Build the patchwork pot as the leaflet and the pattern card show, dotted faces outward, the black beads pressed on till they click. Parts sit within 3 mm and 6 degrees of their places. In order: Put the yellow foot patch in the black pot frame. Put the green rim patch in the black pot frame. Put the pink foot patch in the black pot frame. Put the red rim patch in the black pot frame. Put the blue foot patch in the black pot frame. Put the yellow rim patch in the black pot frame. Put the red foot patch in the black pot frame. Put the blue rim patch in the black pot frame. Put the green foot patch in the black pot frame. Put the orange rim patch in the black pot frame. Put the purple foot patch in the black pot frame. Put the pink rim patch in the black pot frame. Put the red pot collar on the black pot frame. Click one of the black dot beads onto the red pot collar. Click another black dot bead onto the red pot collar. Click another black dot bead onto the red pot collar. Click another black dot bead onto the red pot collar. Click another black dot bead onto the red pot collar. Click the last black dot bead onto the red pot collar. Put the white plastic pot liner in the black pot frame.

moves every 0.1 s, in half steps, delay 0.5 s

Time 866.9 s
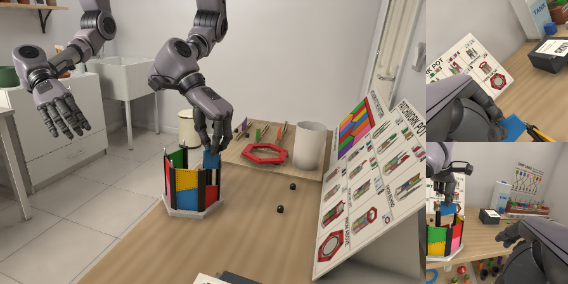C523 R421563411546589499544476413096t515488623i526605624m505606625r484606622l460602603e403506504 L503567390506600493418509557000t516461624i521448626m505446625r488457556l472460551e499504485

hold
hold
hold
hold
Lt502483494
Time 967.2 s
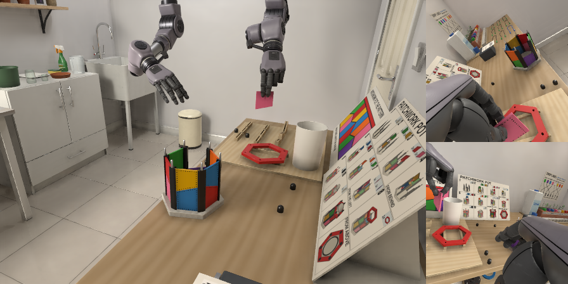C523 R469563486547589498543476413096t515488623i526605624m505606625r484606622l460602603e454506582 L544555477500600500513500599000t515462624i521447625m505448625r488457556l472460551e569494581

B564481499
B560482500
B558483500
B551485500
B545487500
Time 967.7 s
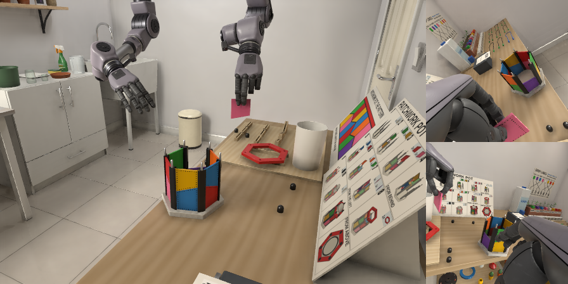C523 R444564455547588499543476413096t515488623i526605624m505606625r484606622l460602603e426506548 L519555446500600500513500599000t515462624i521447625m505448625r488457556l472460551e541494547

B537489500
B530491500
B521494500
B512497500
hold
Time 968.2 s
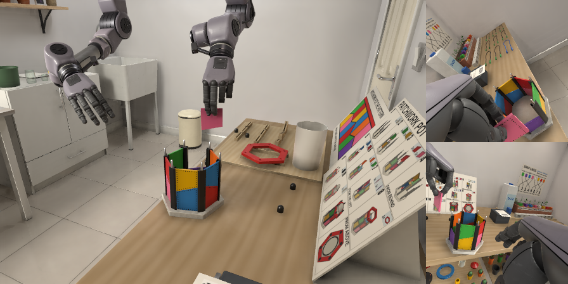C523 R425563432546589498543476413096t515488623i526605624m505606625r484606622l460602603e410506528 L500555423500600500513500599000t515462624i521447625m505448625r488457556l472460551e525494527

hold
hold
hold
hold
hold
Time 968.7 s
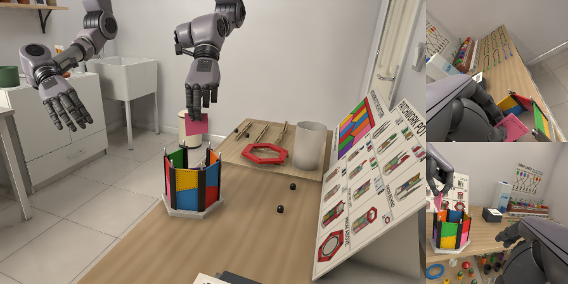C523 R417563422547589498543476413096t515488623i526605624m505606625r484606622l460602603e400506516 L492555413500600500513500599000t515462624i521447625m505448625r488457556l472460551e515494515

L502502500498504502500
L502504500494506503500
L502506502494506503500
L502506502494506504500
L502506500494506504500
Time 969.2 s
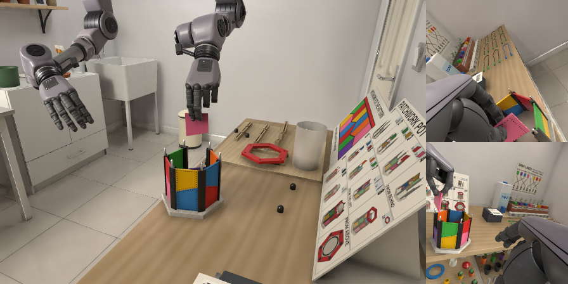C523 R417563422546589498543476413096t515488623i526605624m505606625r484606622l460602603e400506516 L492555413500600500513500599000t515462624i521447625m505448625r488457556l472460551e515494515

L502506500494506503500
L500508502
L500510502
L500512500
L500512498
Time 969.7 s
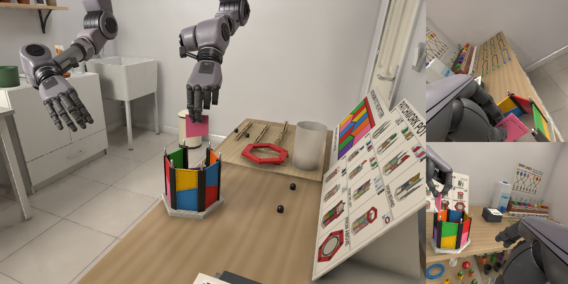C523 R417563422546589498543476413096t515488623i526605624m505606625r484606622l460602603e400506516 L493556413497600496518505598000t515462624i521447625m505448625r488457556l472460551e519492515

L500510500
L498510500
L498512500
L500510498
hold
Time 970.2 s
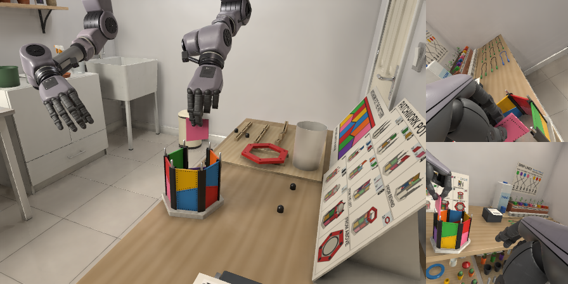C523 R417563422546589498543476413096t515488623i526605624m505606625r484606622l460602603e400506516 L493559413496600494520507598000t515462624i521447625m505448625r488457556l472460551e520492515

hold
hold
hold
hold
L500500502
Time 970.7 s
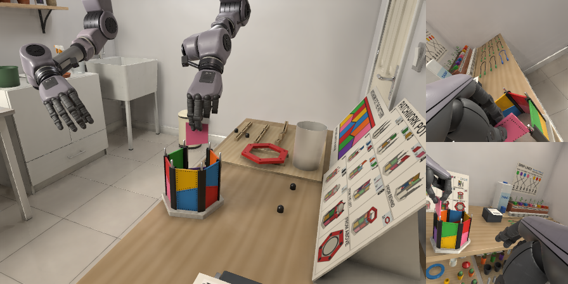C523 R417563422546589498543476413096t515488623i526605624m505606625r484606622l460602603e400506516 L493562413496600494520507598000t515462624i521447625m505448625r488457556l472460551e519492515

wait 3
L500502500
L500504500
L500506500
L500508500
L500508500
L500508500
L500506500
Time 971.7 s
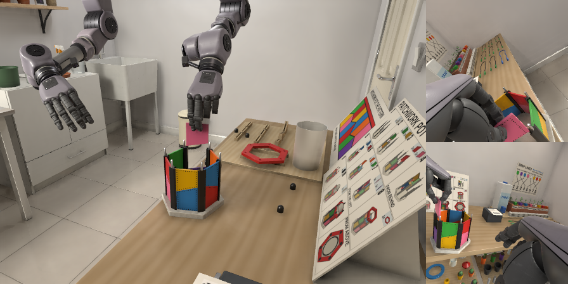C523 R417563422546589498543476413096t515488623i526605624m505606625r484606622l460602603e400506516 L493562413496600494520507598000t515462624i521447625m505448625r488457556l472460551e519492515

L498506500
L498506500
L498506502
L500504502
L500506502t502486495i499508496m500505498
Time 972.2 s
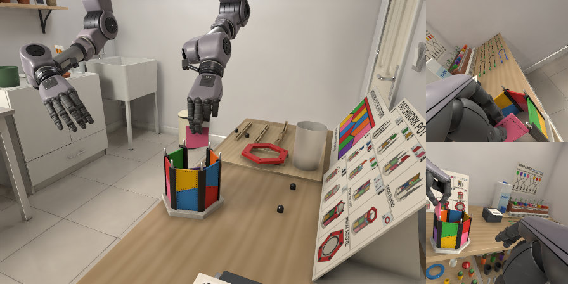C523 R417563422546589498543476413096t515488623i526605624m505606625r484606622l460602603e400506516 L493564413496600494520507598000t515462624i521447625m505448625r488457556l472460551e519493514

L500508500
L500508500
L502508500
L502510500
L500512498
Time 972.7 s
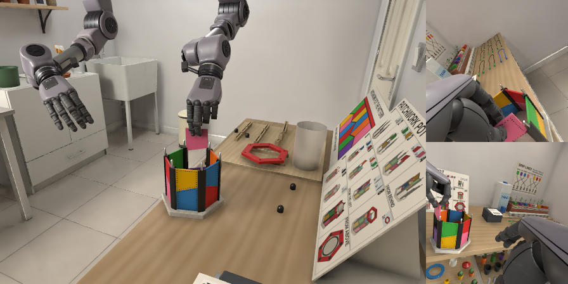C523 R417563422546589498543476413096t515488623i526605624m505606625r484606622l460602603e400506516 L492565414496600494520507598000t515462624i521447625m505448625r488457556l472460551e518493514

L500512498
L500510500
L500510500
L500510500
L500510498
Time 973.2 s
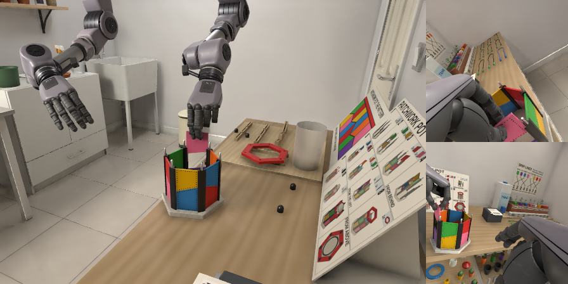C523 R417563422546589498543476413096t515488623i526605624m505606625r484606622l460602603e400506516 L493568413496600494520507598000t515461624i521447625m505448625r488457556l472460551e518494513

L500510500
L500512500
L500512500
L500510500
L500512500
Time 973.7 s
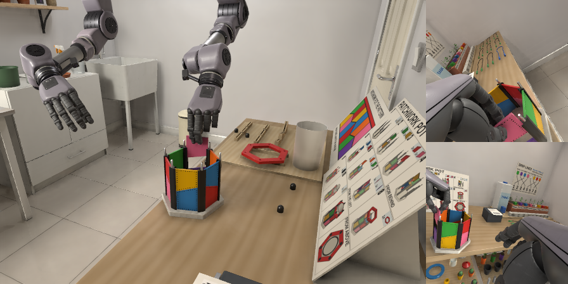C523 R417563422546589498543476413096t515488623i526605624m505606625r484606622l460602603e400506516 L493571413496600494520507598000t515461624i521447625m505448625r488457556l472460551e518494513

L500512500
L500510500
L500510500
L500510500
L498510498
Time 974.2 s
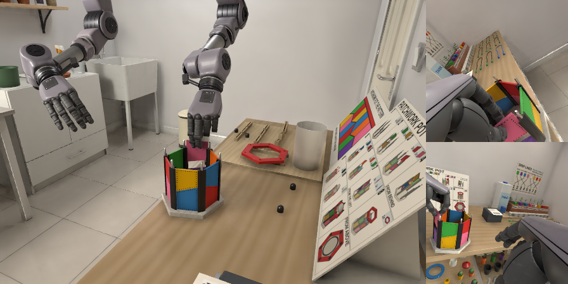C523 R417563422546589498543476413096t515488623i526605624m505606625r484606622l460602603e400506516 L493574413496600494520507598000t515461624i521447625m505448625r488457556l472460551e517495512

L498512500
L500512500
L500510500
hold
hold
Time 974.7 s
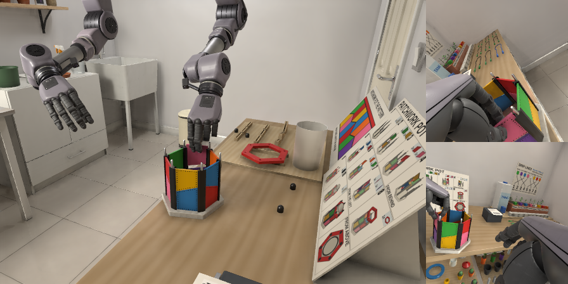C523 R417563422546589498543476413096t515488623i526605624m505606625r484606622l460602603e400506516 L493577413496600494520507598000t515461624i521447625m505448625r488457556l472460551e516496511

Lt501487495i499507497
Lt501494498i500503499m500502499
Lt500501500i500499500m500499500
hold
Lt500501500m500499500
Li500499500m500499500
Lt500502500i500498500m500498500
Lt500506500i501494500m500494500r500501502l500501501
Lt500507500i501493500m500491500r500502505l500501504
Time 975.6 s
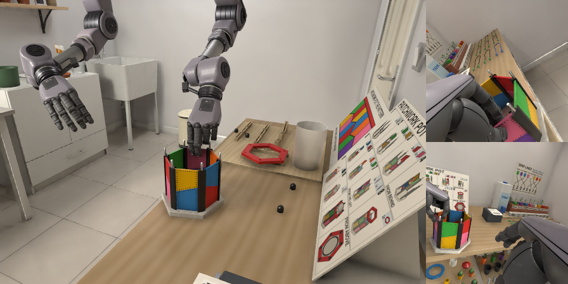C523 R417563422546589498543476413096t515488623i526605624m505606625r484606622l460602603e400506516 L492579413496600494520507598003t515463624i521445625m505446625r488457556l472460551e516496510

Lt500505500m500493500r500503506l500501504
Lt500501501i500497501r500502507l500501505
L500496500r500501505l500501505
L500494500r500500504
L500494500
Lr500500501l500500501
hold
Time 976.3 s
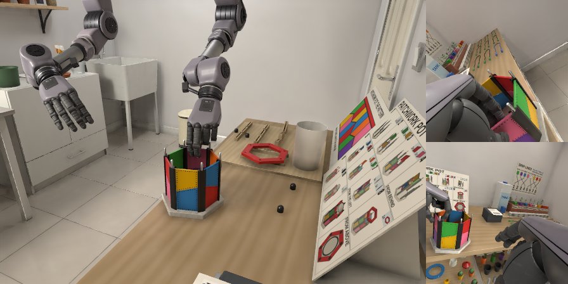C523 R417563422546589498543476413096t515488623i526605624m505606625r484606622l460602603e400506516 L492579413496600494520507598018t515470624i522438625m505437625r489459561l473461554e516496510

hold
L502492500t500501500i500498500m500499500
L502484498t500505500i500495500m500495500
L500474500t500508500i501492500m500492500
L498466502t500509500i501492500m500491500
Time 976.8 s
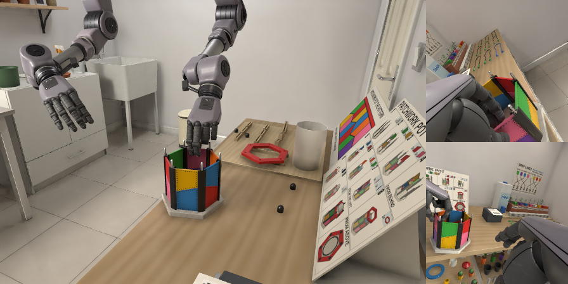C523 R417563422546589498543476413096t515488623i526605624m505606625r484606622l460602603e400506516 L492578413496600494520507598017t515469625i522437626m505437625r489460566l473462559e516496510

L500464502
L502468500
L502476500
L500484500500498500500
L500484500502488500500
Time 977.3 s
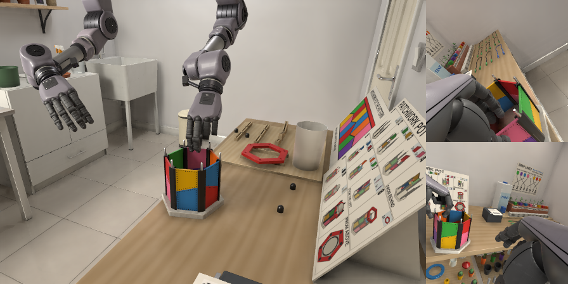C523 R417563422546589498543476413096t515488623i526605624m505606625r484606622l460602603e400506516 L492574413496600494520507598029t515475625i522431626m505431625r489460566l473462559e517495511

L500482498502476500500
L504480498502468500500
L510480499502466500500
L518484498502466498500
L524492496502464498500
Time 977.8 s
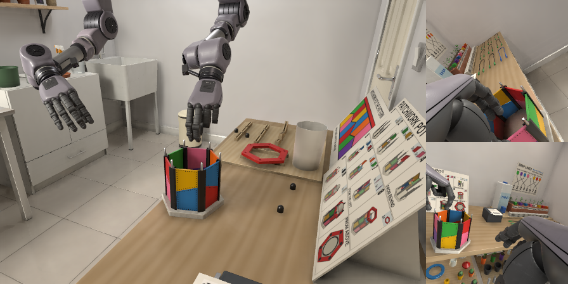C523 R418563422547589498543476413096t515488623i526605624m505606625r484606622l460602603e400506516 L493566413496600494516506598038t515479625i523427626m505427625r489460566l473462559e517493514

L526496496502462500500
L528498496502464500500
L526500496502464498500
L524502496502464498500
L524502498502464500500
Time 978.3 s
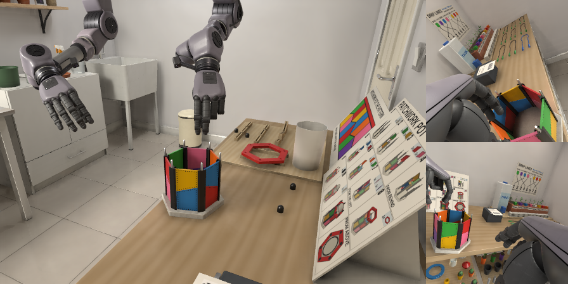C523 R417563422546589498543476413096t515488623i526605624m505606625r484606622l460602603e400506516 L496562413498600495484504599038t515479625i523427626m505427625r489460566l473462559e512494515

L526500498502464500500
L526500498502464500500
L524502496502464500500
L526500496502464500500
L526498498504464500500
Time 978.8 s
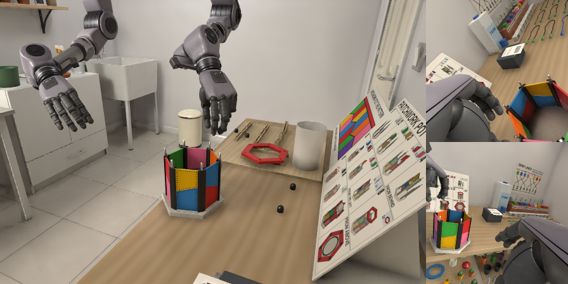C523 R417563422546589498543476413096t515488623i526605624m505606625r484606622l460602603e400506516 L503562412500600497454503589038t515479625i523427626m505427625r489460566l473462559e511495513

L526500498504464500500
L526502496502464500500
L524500496502468500500
L522500498502472500500
L518500498502476500500
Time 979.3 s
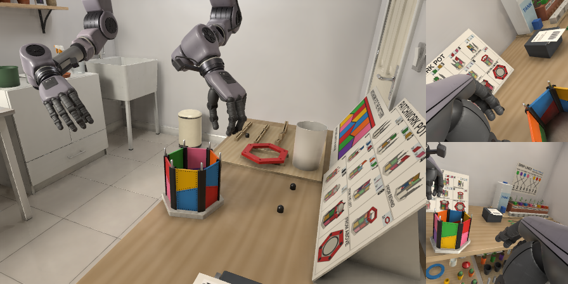C523 R417563422546589498543476413096t515488623i526605624m505606625r484606622l460602603e400506516 L511562411500600499425501566038t515479625i523427626m505427625r489460566l473462559e512499507

L512500499502484500500
L506500499500492500500
L502500500500498500500
hold
hold
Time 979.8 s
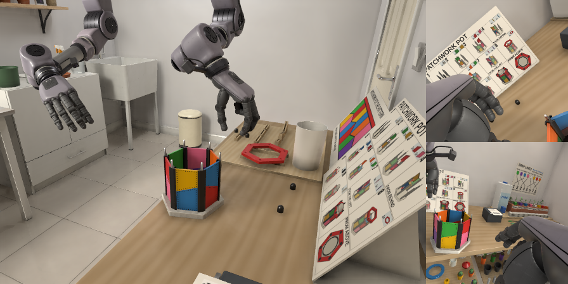C523 R417563422546589498543476413096t515488623i526605624m505606625r484606622l460602603e400506516 L516562411500600500410500543038t515479625i523427626m505427625r489460566l473462559e513500501

B499500500
B493499500
B481498500
B468496500
B456494500
B447493500
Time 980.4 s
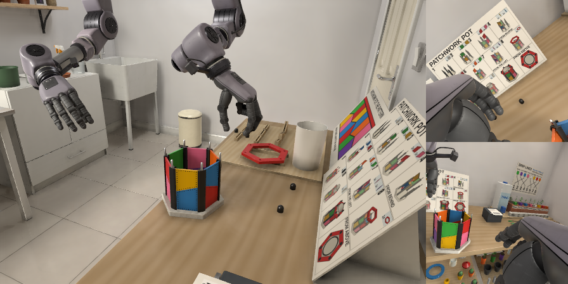C523 R417563422546589498543476413096t515488623i526605624m505606625r484606622l460602603e400506516 L518562411499600500408499538038t515479625i523427626m505427625r489460566l473462559e514501499

B441493499
B440493499
B440493500
B442493500
B450493500
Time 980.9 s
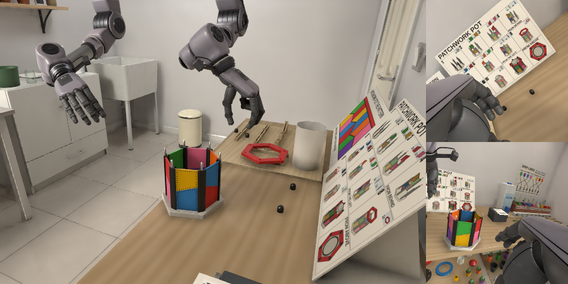C523 R422563440546589498543476413096t515488623i526605624m505606625r484606622l460602603e405506534 L522562429499600500408499538038t515479625i523427626m505427625r489460566l473462559e519501517

B460494500
B470496500
B483498499
hold
hold
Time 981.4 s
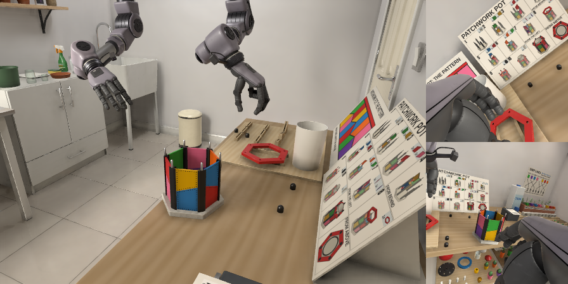C523 R431564472547589499543476413096t515488623i526605624m505606625r484606622l460602603e414506565 L531562460499600501408499538038t515479625i523427626m505427625r489460566l473462559e528501548

hold
hold
hold
hold
L500508500
